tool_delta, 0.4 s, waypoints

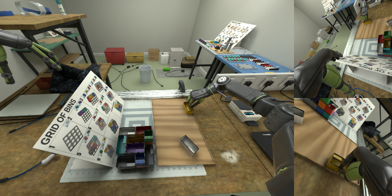R 300 499 440, -16 99 0, -99 -16 1, 0, tips 15 37 124, 16 54 126, 6 43 74, -10 40 66, -21 40 59. L -350 157 278, 0 100 0, -69 0 -72, 96, tips 15 12 123, 21 -106 124, 4 -106 125, -13 -107 122, -28 -104 102. Base. Camera 545, 0 69 72, 100 0 0

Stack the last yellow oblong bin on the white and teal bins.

R506513481500501495500t500506498i501493498m500500499r500500499l500500499 L500500500 B500500500
